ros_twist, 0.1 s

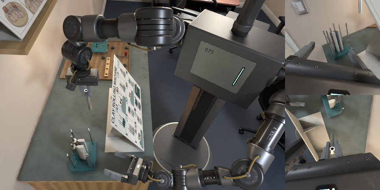R 488 -400 298, 0 0 -100, 58 -81 0, 13. L 600 -182 121, 29 -96 0, -83 -25 -50, 110. Base. Camera 808 41 920, -56 -31 -77, -56 83 7

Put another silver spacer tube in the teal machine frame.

right_twist: {linear: {x: 0.156, y: 0.123, z: -0.003}, angular: {x: 0.00, y: 0.00, z: 0.00}}
right_gripper: {position: 0.000}
left_twist: {linear: {x: 0.000, y: 0.000, z: 0.000}, angular: {x: 0.00, y: 0.00, z: 0.00}}
left_gripper: {position: 0.110}
cmd_vel: {linear: {x: 0.000, y: 0.000}, angular: {z: 0.00}}
